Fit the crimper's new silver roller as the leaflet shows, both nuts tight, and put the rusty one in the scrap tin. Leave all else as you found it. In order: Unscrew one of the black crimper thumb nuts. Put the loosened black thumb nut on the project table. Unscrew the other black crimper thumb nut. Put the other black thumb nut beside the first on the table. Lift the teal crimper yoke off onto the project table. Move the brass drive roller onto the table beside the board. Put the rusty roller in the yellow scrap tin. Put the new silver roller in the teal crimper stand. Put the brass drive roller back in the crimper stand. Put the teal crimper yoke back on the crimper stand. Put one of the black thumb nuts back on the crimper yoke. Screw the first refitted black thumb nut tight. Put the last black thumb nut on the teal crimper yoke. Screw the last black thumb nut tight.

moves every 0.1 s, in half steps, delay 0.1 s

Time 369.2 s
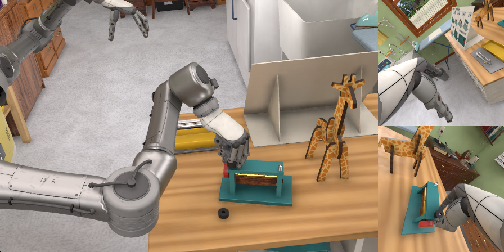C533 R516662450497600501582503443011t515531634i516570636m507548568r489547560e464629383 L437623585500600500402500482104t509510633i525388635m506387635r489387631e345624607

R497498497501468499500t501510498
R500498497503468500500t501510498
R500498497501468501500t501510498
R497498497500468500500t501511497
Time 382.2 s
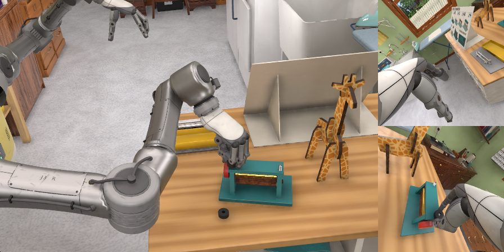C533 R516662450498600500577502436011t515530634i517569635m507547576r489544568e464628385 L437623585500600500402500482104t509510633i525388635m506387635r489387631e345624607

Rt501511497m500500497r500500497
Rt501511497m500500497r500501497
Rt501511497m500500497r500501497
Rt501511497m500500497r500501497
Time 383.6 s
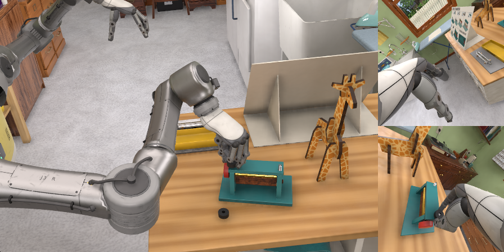C533 R516662450497600501583503444012t515531634i516569635m507549567r489546560e464627380 L437623586500600500402500482104t509510633i525388635m506387635r489387631e345625607

R497498497503418500500
R497498497503418500500
R497498497504420499500t501511497
R499498499504420499500t501510497
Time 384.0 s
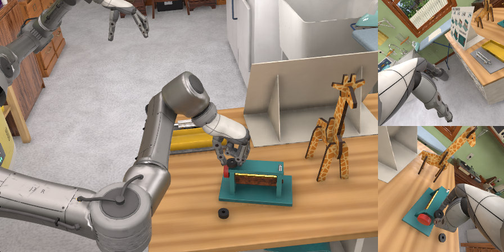C533 R516662450497600500600503499012t515531634i516569635m507549567r489546560e460627366 L437623585500600500402500482104t509510633i525388635m506387635r489387631e345625607

R500498497504418499500t501510497
R500498497506418500500t501510497
R499498496506422500500t501511497
R499498496503426500500t501511498
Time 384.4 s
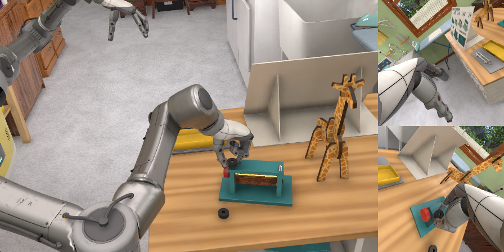C533 R516662450498600500584502555012t515531634i516569635m507549567r489546560e457625356 L437623585500600500402500482104t509510633i525388635m506387635r489387631e345625607

R499498496503430500500t501510498
R499496499504432501500t501510498
R500498497504432501500t501510497
R499498496503432500500t501510497
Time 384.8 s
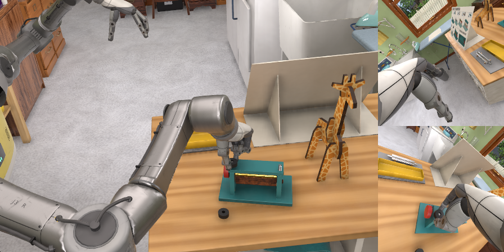C533 R516662450498600500546501589012t515531634i516569635m507549567r489546560e457623356 L437623585500600500402500482104t509510633i525388635m506387635r489387631e345625607

R497496497503432500500t501510497
R499496499503432500500t501510498
R499496499503430500500t500509498i502488497
R499496499503430500500t500510498
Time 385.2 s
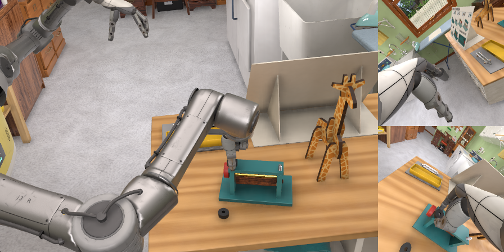C533 R516662450498600501498499600011t515531634i516570635m507549567r489546560e460623364 L437623585500600500402500482104t509510633i525388635m506387635r489387631e345625607

R499498499501430501500t500510498
R499496499501432501500t500509498
R499498499500434500500t500509498
R497498497500438500500t500509498
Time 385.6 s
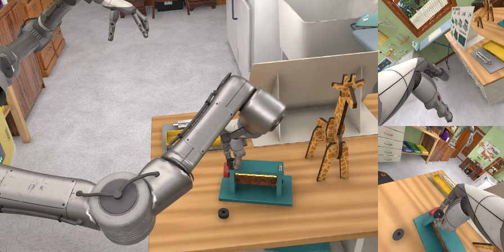C533 R516661451498600502451498587011t515531634i516570635m507549567r489546560e464622380 L437623585500600500402500482104t509510633i525388635m506387635r489387631e345625607

R497496497500440500500t500509498
R497498497500458500500t500509498
Rt500509498
R497496497t500509498
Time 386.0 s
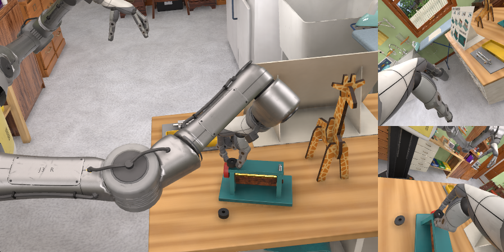C533 R516662451498600502424497565011t515531634i516570636m507549567r489546560e466619391 L437623586500600500402500482104t509510633i525388635m506387635r489387631e345624607

R497498497499498501500t500509497
Rt500509497
Rt500509497
Rt500509498
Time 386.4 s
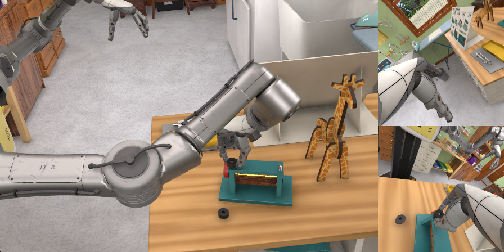C533 R516662451497600501423497564011t515531634i516570636m507549567r489546560e466619392 L437623585500600500402500482104t509510633i525388635m506387635r489387631e345624607

Rt500509498
R497496497t500509498
Rt500510498
R497496497t500510498
R497494497t500510498
Rt500509498
R497498497t500509497
Rt500509497
Rt500509497
Rt500509498
Rt500509498
Rt500509498
Rt500509498
Rt500509498
Rt500509498
Rt501510498
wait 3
R499498499
hold
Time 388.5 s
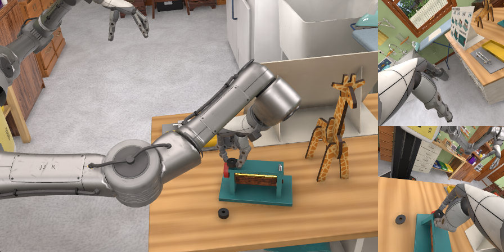C533 R516661451497600501423497564011t515531634i516570636m507549567r489546560e466619392 L437623585500600500402500482104t509510633i525388635m506387635r489387631e345625607

hold
R497498497
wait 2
Rt500506498i501493498
Rt500501500i500499500
Rt500499500i500501500
hold
Rt500499500i500501500
Rt500499500
Rt499496500i500504500
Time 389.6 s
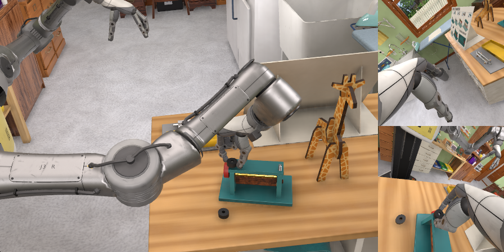C533 R516661451497600501423497564014t515529634i516572636m507549567r489546560e466619392 L437623585500600500402500482104t509510633i525388635m506387635r489387631e345625607

Rt499495500i500505500m500499505r500498504
Rm500499506r500499506
Rm500500506r500499507
Rm500500507r500499506
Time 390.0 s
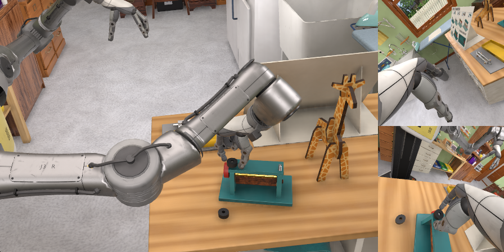C533 R516661451497600501423497564021t514525634i516577636m507548573r489545566e466619392 L437623585500600500402500482104t509510633i525388635m506387635r489387631e345625607

Rm500500506r500499505
Rm500499504
Rm500500502
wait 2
R497498497500510500500
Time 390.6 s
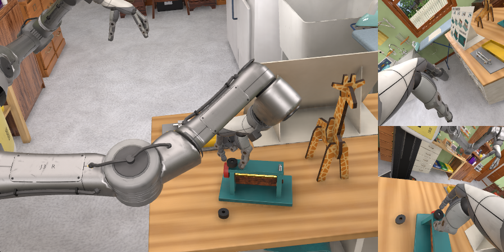C533 R516661451497600501423497564021t514524634i516577636m507547579r489544571e466619392 L437623585500600500402500482104t509510633i525388635m506387635r489387631e345625607

R497498497500532500500m500500501
R496500496500550500500
R497498494500558500500
R497498497500562500500
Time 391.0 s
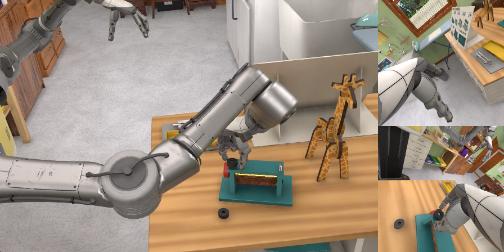C533 R516662450497600500442498581021t514524634i516577636m507547580r489544571e464622380 L437623585500600500402500482104t509510633i525388635m506387635r489387631e345625607

R497498497500564500500
R497498497500564500500
R499498499500564500500
R499498499500564500500
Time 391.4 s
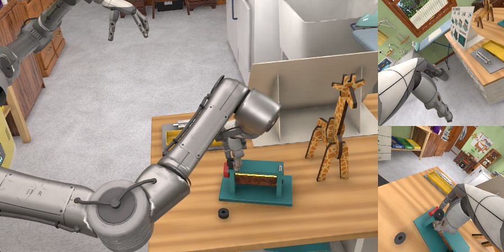C533 R516661450497600500484500599021t514524634i516577636m507547580r489544571e461625366 L437623585500600500402500482104t509510633i525388635m506387635r489387631e345625607

R499500499500564500500
R499498499501564499500
R497500497501562499500
R497498497500562500500
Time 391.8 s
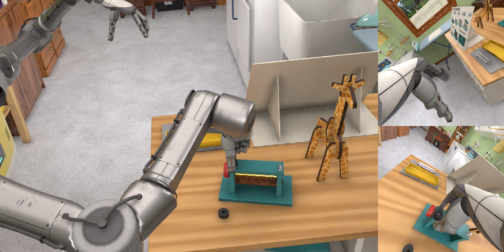C533 R516662450497600501530500595021t514524634i516577636m507547580r489544571e457626357 L437623585500600500402500482104t509510633i525388635m506387635r489387631e345625607

R497498500499564499500
R497498500499564499500
R497500500499562499500
R499500499499562499500
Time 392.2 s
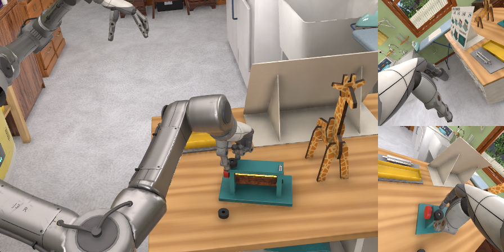C533 R516661450497600501570501571021t514524634i516577636m507547580r489544571e456627356 L437623585500600500402500482104t509510633i525388635m506387635r489387631e345625607

R499500499499564499500
R499498499499564501500
R499498499497562500500
R499498499497562500500
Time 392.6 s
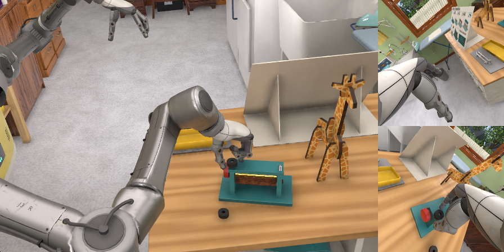C533 R516661450497600502595502533021t514524634i516577636m507547580r489544571e458630362 L437623585500600500402500482104t509510633i525388635m506387635r489387631e345625607

R497500497497564500500
R497500497496564501500
R497498500496562501500
R497498500496562501500
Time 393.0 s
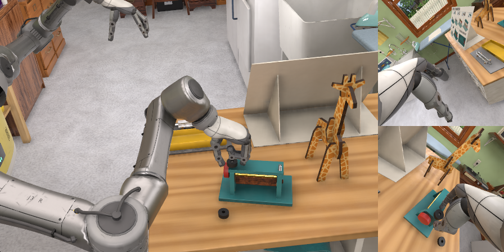C533 R516661450498600502599503487021t514524634i516577636m507547580r489544571e461631372 L437623585500600500402500482104t509510633i525388635m506387635r489387631e345624607

R497500500496556501500
R497498500496550501500
R499498499497548500500
R497498497497544500500
